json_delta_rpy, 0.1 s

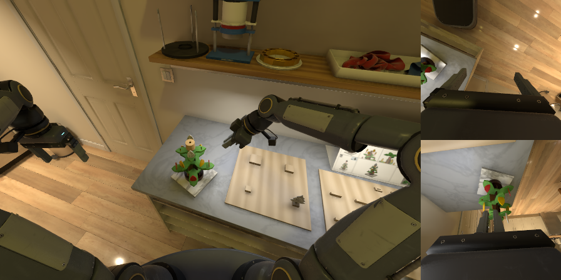R 481 -74 1134, 20 53 -82, -94 35 1, 10. L 400 464 1163, 0 0 -100, 0 100 0, 110. Base. Camera 54 -1 1585, 70 -2 -71, -3 -100 0

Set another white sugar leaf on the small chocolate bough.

{"right": {"position": {"x": 2.4, "y": -13.8, "z": -3.2}, "rotation": {"roll": 0.0, "pitch": 0.0, "yaw": -3.6}}}
